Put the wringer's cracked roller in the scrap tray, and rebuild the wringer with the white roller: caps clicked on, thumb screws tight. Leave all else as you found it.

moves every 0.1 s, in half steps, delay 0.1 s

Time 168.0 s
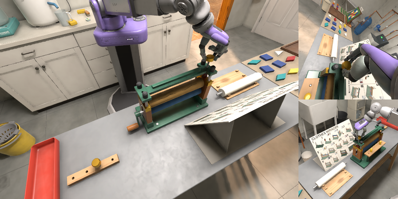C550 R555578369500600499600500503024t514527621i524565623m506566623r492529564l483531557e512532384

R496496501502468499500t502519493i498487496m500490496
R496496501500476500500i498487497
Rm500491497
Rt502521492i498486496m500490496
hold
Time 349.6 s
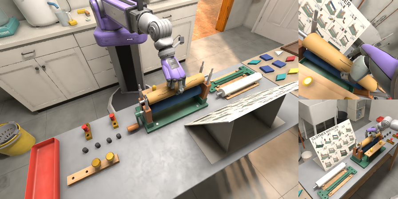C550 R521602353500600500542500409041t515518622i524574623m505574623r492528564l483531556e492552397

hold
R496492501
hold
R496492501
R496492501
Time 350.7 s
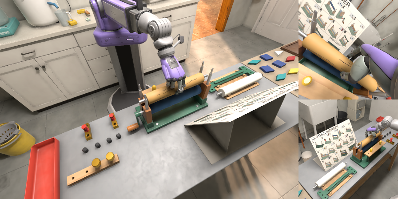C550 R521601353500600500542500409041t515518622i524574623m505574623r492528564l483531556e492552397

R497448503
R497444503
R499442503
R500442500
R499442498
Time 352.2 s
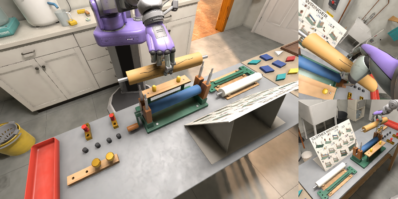C550 R507571346500600500530500405041t516518622i524574623m505574623r492528564l483531556e484527393

R425492467500520500500
R425492467498520501500
R423494465498520501500
R419494467501522502500
R422494464501524502500
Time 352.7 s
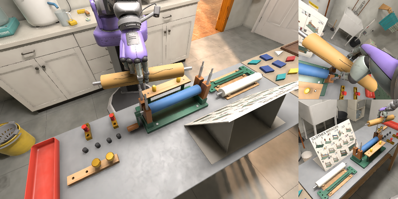C550 R486571335500600501511500401041t516518622i524574623m505574623r492528564l483531556e470526385

R427494461498524501500
R430498456498524501500
R428498452500526500500t503540483i497477494m501477491
R428498452500526500500
R429500454498526501500
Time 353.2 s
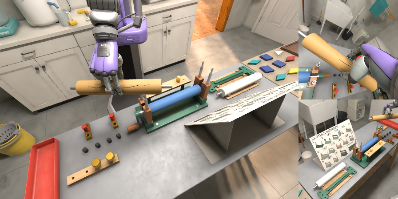C550 R469572325501600501491501400041t515517622i524573623m507573623r492528564l483531556e462527378

R432500457499526503500t504541483m498478492
R430498458499526503500
R430498456498526501500
R427500455500526500500
R426500453500526500500
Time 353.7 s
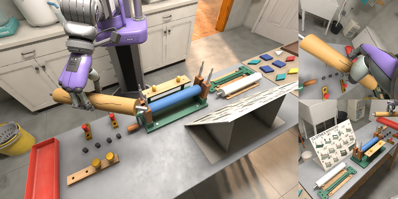C550 R451573313500600500468500405041t514517622i524573623m508573623r492528564l483531556e453528366

R427498455498526501500
R428496457498526501500
R430496456501526502500
R431496454501526502500t506541483
R430496452498526501500
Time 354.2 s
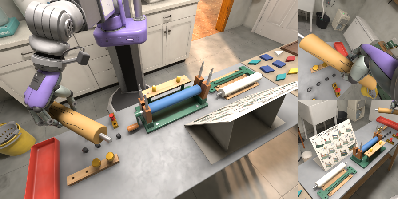C550 R431575299500600501445501416041t514517622i524573623m508573623r492528564l483531556e442529349

R428496452498526501500
R427498455498526501500
R428498457500526500500
R425498456500526500500
R429498454499526503500t506542483
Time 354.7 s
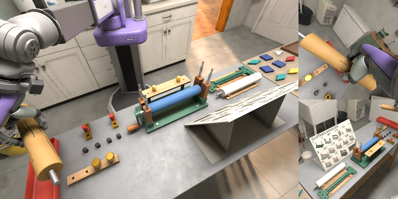C550 R415576288501600500429501430041t515517622i524573623m508573623r492528564l483531556e433529336

R431500454499526503500
R433500455500526500500
R433498455500526500500
R437502460498526501500
R445508463498524501500
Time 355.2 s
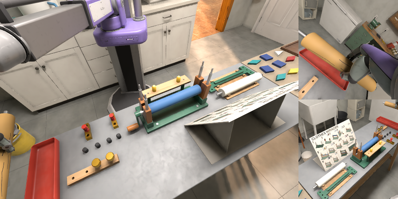C550 R397578275500600501414501448041t516517622i524573623m508573623r492528564l483531556e422530319

R458520473500518500500
R471532485500510500500
R485544495
R494550502
R500554504
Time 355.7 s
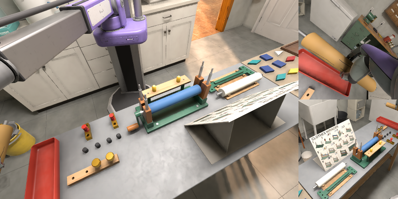C550 R389587270501600500409501458041t517517622i524573623m508573623r492528564l483531556e415537310

R500552504
R499552503
R500552500
R501554502
R501554502
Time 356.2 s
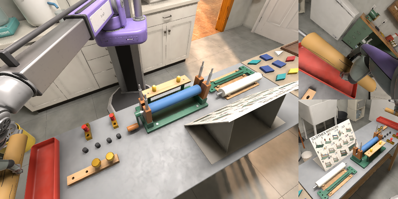C550 R389603270500600500409500458041t517517622i524573623m508573623r492528564l483531556e415551310

R499554503
R499552503
R501552502
R501550502
R501540502
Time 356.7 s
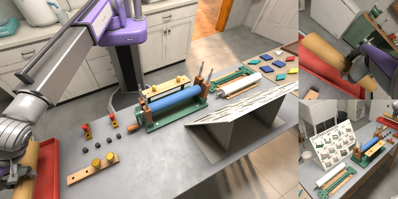C550 R389619270500600500409500458041t517517622i524573623m508573623r492528564l483531556e415565310

R499526503
R499508503
hold
hold
hold
hold
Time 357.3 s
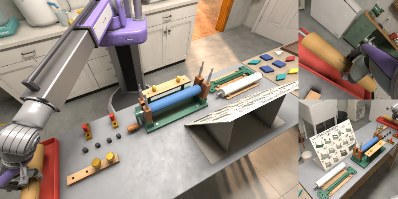C550 R389625270500600500409500458041t517517622i524573623m508573623r492528564l483531556e415571310

R501492502
R503492501
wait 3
R501500502
R501510502
R501518502
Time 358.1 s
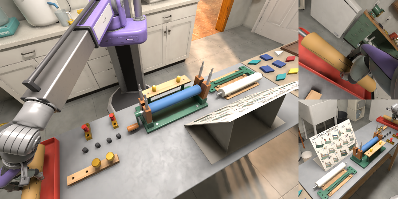C550 R390626270500600500409500458041t517517622i524573623m508573623r492528564l483531556e415572310

R500520500
R498522501
R499522503500498500500
R499514503
R498506501
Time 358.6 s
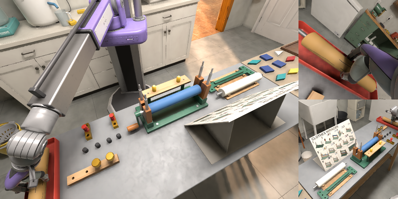C550 R389633270500600500410500457041t517517622i524573623m508573623r492528564l483531556e415578310

R498502501
R501502502
R501502502t503542483i498479495m497478492
R500502500
R498500501
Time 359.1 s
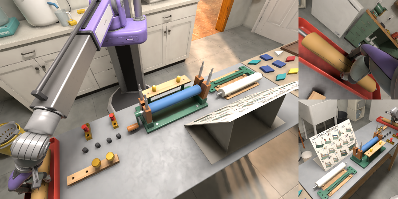C550 R389636269500600500410500457041t516517622i524573623m506573623r492528564l483531556e415581310

R498500501
hold
hold
hold
R501496502
R503498503
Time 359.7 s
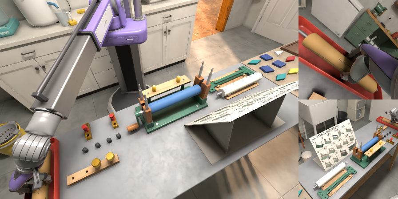C550 R389637269500600500410500457041t516517622i523573623m506573623r492528564l483531556e415582309

R503500503
R504500500
R503500501
hold
R503500501500500500500
Rt502542483
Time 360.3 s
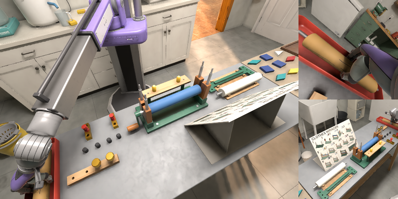C550 R390637269500600500410500457041t516517622i523573623m505573623r492528564l483531556e416583309

R501504502t501533489i499484497m500483494
Rt500512498i500494499m500494498r500500499
Rt501500500i500501500m500501500r500501500
Rt500499500r499500500
Rt500499500r500500499
Rt500499500i500501500m499500500r500500499
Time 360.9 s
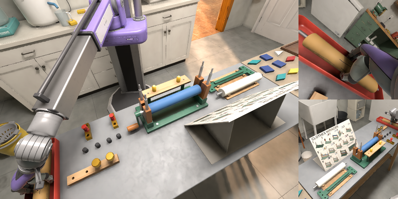C550 R390638269500600500409500458045t516515622i523575623m506575623r492529565l483531556e416583309

Rt500497500i500502500m500502500
Rt500495500i500506500m500506500r500500503l500500503
Rt500494500i500509500m501511499r500501507l500500508
R501500502t499493500i500507500m501512499r500501505l500500506
Ri500502500m501513500r499503506l499501509
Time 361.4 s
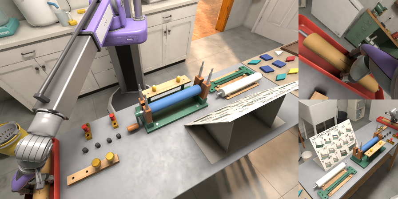C550 R390638269500600500410500457048t516515622i523581623m505576623r492529568l483530560e416583309

Rt499491499m501514500r499502505
Rm502514500r499501503l500501505
Rt499490500m502515501r500500502
Rt500496500i500499500m501505501r500500502l500501503
Rt500505500i500494500m500499501r500499498l501501500
Rt501515497i499490500m500493499r500499496l501500497
